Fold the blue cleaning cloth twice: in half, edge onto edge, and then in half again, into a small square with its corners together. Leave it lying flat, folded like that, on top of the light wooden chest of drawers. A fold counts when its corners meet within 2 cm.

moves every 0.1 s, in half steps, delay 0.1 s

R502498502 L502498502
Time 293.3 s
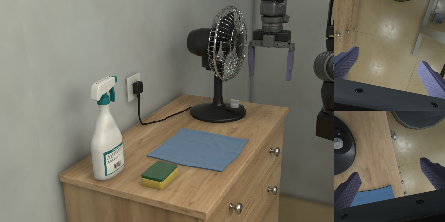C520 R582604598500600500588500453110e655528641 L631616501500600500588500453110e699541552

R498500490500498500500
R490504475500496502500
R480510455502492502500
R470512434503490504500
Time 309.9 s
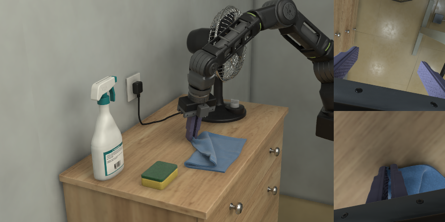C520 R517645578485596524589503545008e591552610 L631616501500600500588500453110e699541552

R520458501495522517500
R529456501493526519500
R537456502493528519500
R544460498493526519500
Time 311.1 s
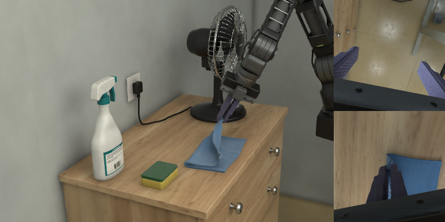C520 R543633577457587526587547485005e611535623 L631616501500600500588500453110e699541552

R530528499495528519500
R520530501495524517500
R512526500494518513500
R508514501497510507490
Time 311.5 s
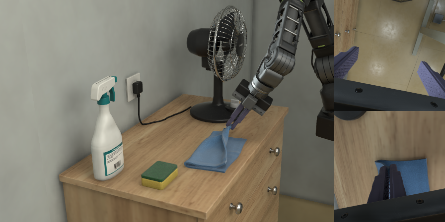C520 R548639577452582531576557468005e610535619 L631616501500600500588500453110e699541552

hold
hold
hold
hold
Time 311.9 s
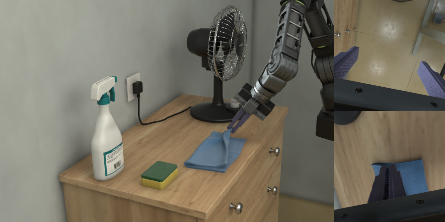C520 R548640577452582532575557467004e610536618 L631616501500600500588500453110e699541552

hold
R508504499
R513508496498500502524
R511506496
R506500499500500500500
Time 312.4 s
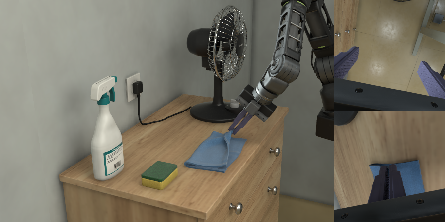C520 R550641576451581531575558467004e610536617 L631616501500600500588500453110e699541552

hold
hold
hold
hold
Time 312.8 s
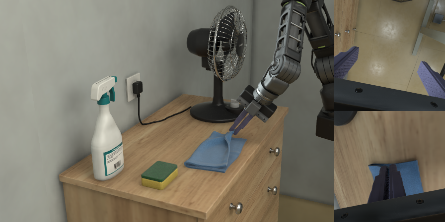C520 R550641576451582531575557467019e610536617 L631616501500600500588500453110e699541552

hold
hold
hold
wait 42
R500502502494500489505
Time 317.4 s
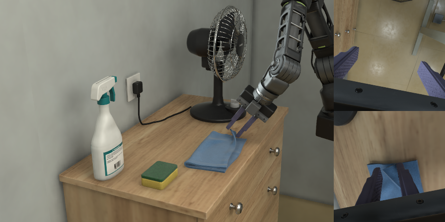C520 R550641576451582531575557467028e610536617 L631616501500600500588500453110e699541552

R500504502490500477512
R501502504487500472500
R500502502485500470519
R498502502484500468500
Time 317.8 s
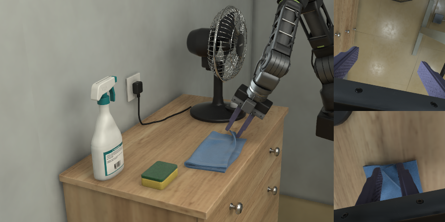C520 R549642576469592524584538462034e609536621 L631616501500600500588500453110e699541552

R500502502484500468521
R504500499484500468500
R511500496485500470500
R529500489491500481500
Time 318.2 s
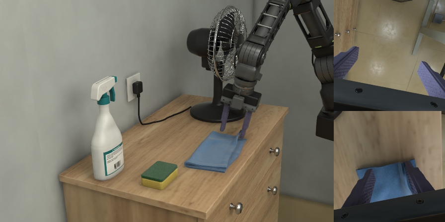C520 R550643576492599513590512459055e607537623 L631616501500600500588500453110e699541552

R545496480
R559486476500500498500
R560478473500500500505
R546468474502492500500
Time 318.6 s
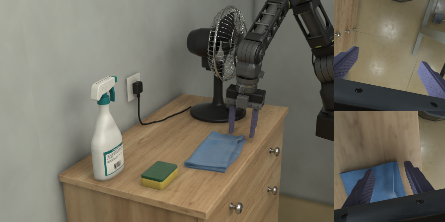C520 R561641571495599511591509459055e609535624 L631616501500600500588500453110e699541552

R530464473504480499512
R504466477506472501500
R485474484508468501515
R476478488508468501500
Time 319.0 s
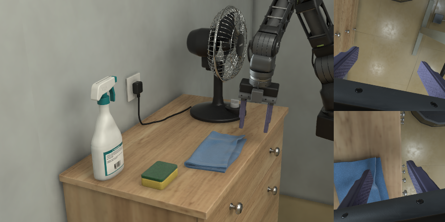C520 R562634566492599514597511478074e610535622 L631616501500600500588500453110e699541552

R476480490506470501500
R482484491504478501503
R491488493504486501500
R497492496502492500500
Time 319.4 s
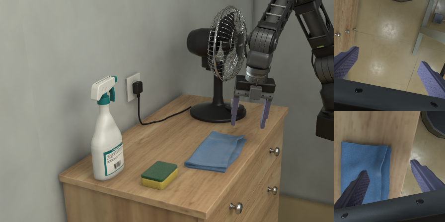C520 R558631564490598517599512494077e608536619 L631616501500600500588500453110e699541552

R500496500
hold
hold
R495500495500494502494
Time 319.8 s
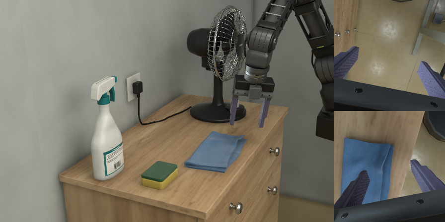C520 R557631563489598517599511497077e608536619 L631616501500600500588500453110e699541552

R488504488502486502484
R482508481505478503500
R476512476505472503473
R471512473507468503500
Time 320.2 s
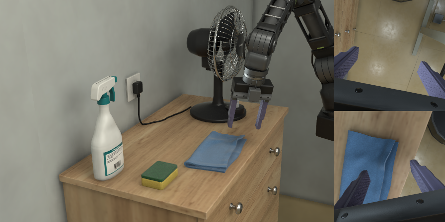C520 R553633559485597518598513513061e606538615 L631616501500600500588500453110e699541552

R469512471507466505483
R468510469507464505500
R466508469507464503497
R466508469505464503500
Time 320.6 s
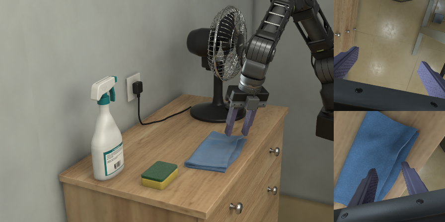C520 R545635552478596518591513539041e603542608 L631616501500600500588500453110e699541552

R468506469505464505500
R468502467507462505500
R468502467507462505500
R468502467505464505500
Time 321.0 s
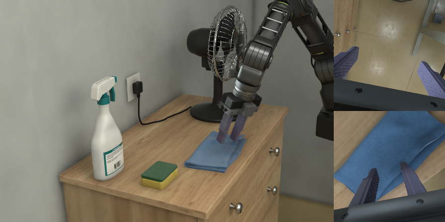C520 R539637546472595516578513561041e600546603 L631616501500600500588500453110e699541552

R468502467505464505500
R468500467507464505500
R470502469507466503500
R473502472505468503500
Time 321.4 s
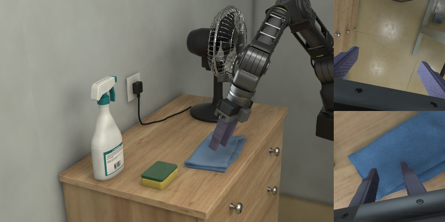C520 R530638537465593512555510583041e597551598 L631616501500600500588500453110e699541552

R476500476503472504500
R482498481503480504500
R490498488503486504500
R497498494
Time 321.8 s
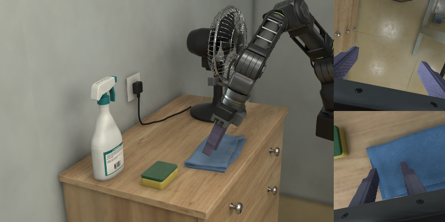C520 R526638533462592508541509591041e596553596 L631616501500600500588500453110e699541552

hold
hold
R502512500504498497500
R504524497509498494500
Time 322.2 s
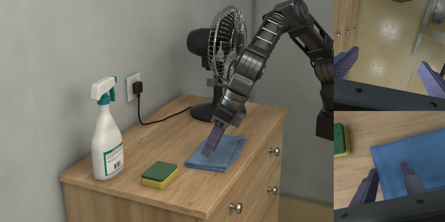C520 R525639532462592509539508592041e596554596 L631616502500600500588500453110e699541552

R504530497511498494500
R504526499507498495500
R502520502504500497500
R502512502502500500489
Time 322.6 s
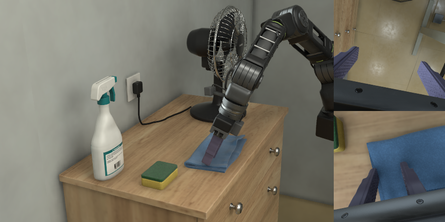C520 R526645532466593514539501592041e594559591 L631616501500600500588500453110e699541552

R505506505
R508502509500500500490
R508502511500500500490
R506500509500500500490
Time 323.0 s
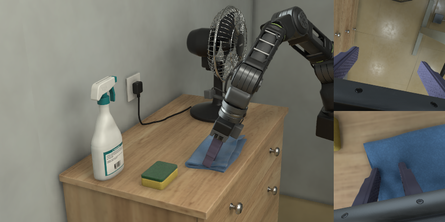C520 R526646533466593514539500592030e594559592 L631616501500600500588500453110e699541552

R506500511500500500490
R506502511500500500490
R506502513
R506500511500500500490
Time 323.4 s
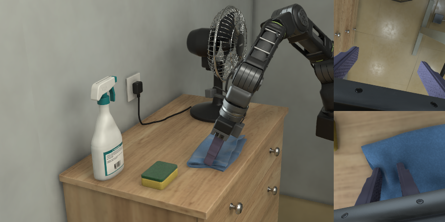C520 R527646535465593514539500592021e594557594 L631616501500600500588500453110e699541552

R505502507500500500490
R505502503500500500490
R505500503500500500490
R504502501500500500493
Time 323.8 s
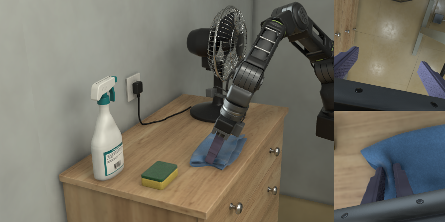C520 R527646536465593514538501592012e595556594 L631616501500600500588500453110e699541552

R502502502500500500494
R502502502500500500494
R502502502500500500494
R502502502500500500495
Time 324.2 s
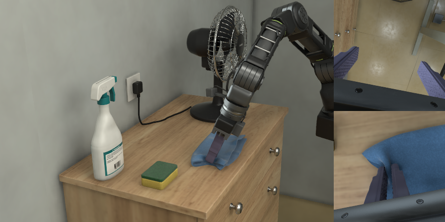C520 R527646536465593514538501592009e595556594 L631616501500600500588500453110e699541552

R504502501500500500495
R504502501500500500495
hold
hold
R505484505498500500500
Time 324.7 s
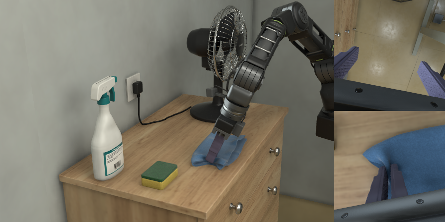C520 R527646536465593514538501592008e595556594 L631616501500600500588500453110e699541552

R508466513494500503500
R515450528485498509500
R522444545480496514500
R529454560477496518500
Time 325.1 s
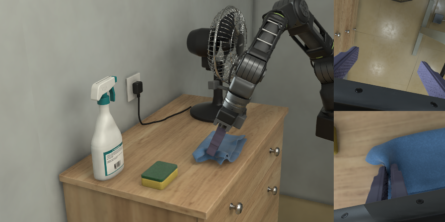C520 R530637542459591505536512592008e600545607 L631616501500600500588500453110e699541552

R532474570473496521500
R534492571473496519500
R536506569476494516500
R531514562482496513500
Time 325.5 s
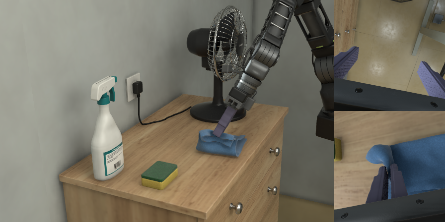C520 R535634555447584487531533589008e612534629 L631616502500600500588500453110e699541552

R528516554484496511500
R523514541487498508500
R520512531491498508500
R511506516
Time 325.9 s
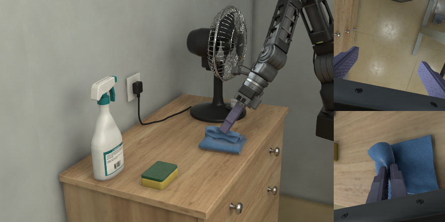C520 R541638566441577476525546585007e618532638 L631616501500600500588500453110e699541552

hold
hold
hold
R506504509
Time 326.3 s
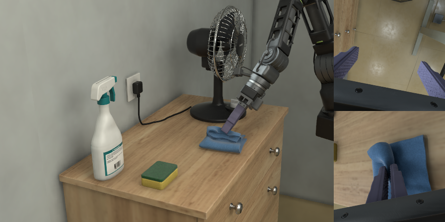C520 R541638567441577476525546585007e618532638 L631616501500600500588500453110e699541552

R507508519498500500520
R507504515
R505500505
hold
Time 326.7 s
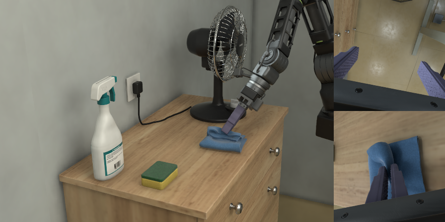C520 R542639569441577475525547585023e619532639 L631616502500600500588500453110e699541552

hold
hold
hold
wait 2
R506484509504502499504
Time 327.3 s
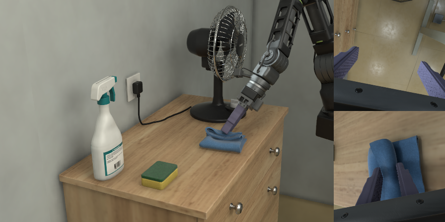C520 R542639569441577475525546585027e619532639 L631616501500600500588500453110e699541552

R509470519508502497516
R518456521512504490500
R523448518518504485535
R530448507523506482500
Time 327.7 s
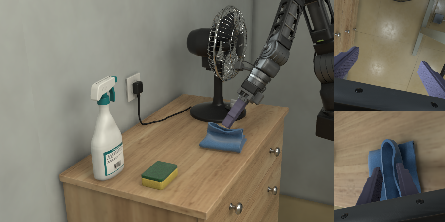C520 R544632573444581483529539588035e623531644 L631616502500600500588500453110e699541552

R534452498525506481540
R535456494527506479532
R534456494525508480535
R529460493524506484500
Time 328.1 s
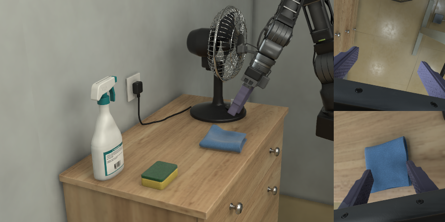C520 R552621573457590503538515591076e621531640 L631616501500600500588500453110e699541552

R525466494520504486523
R520474497514504489500
R516482499509504492500
R510490500
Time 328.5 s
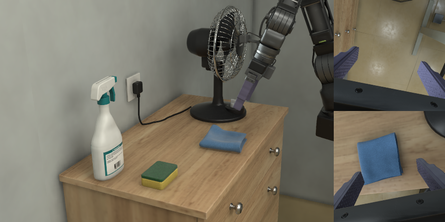C520 R555616572465593514540502591099e618532635 L631616501500600500588500453110e699541552

hold
R502498502502500500500
hold
hold
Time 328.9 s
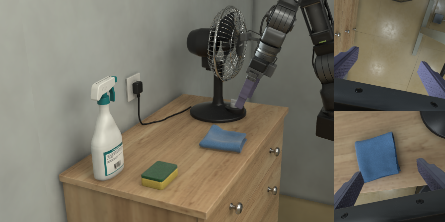C520 R556615572466593515541500591099e618532634 L631616501500600500588500453110e699541552

R500516500497500494484
R500534498492500487460
R497552496488500480460
R497564496487500474460
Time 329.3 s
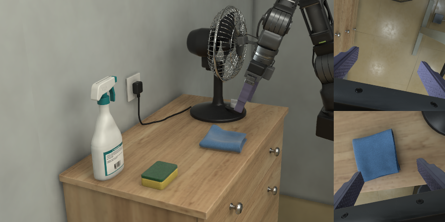C520 R555622571475596511541500591099e616532632 L631616501500600500588500453110e699541552

R499572494487500472500
R499572494485500472460
R500560498489500482460
R502548500494500491460
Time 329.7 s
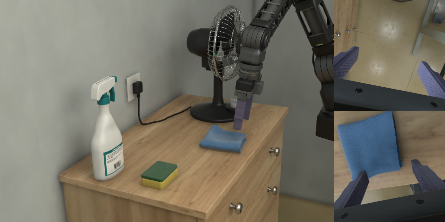C520 R554638570494600503541500591067e610535627 L631616501500600500588500453110e699541552

R504534499498500498460
R502524500500500500460
R502518502
R502514502
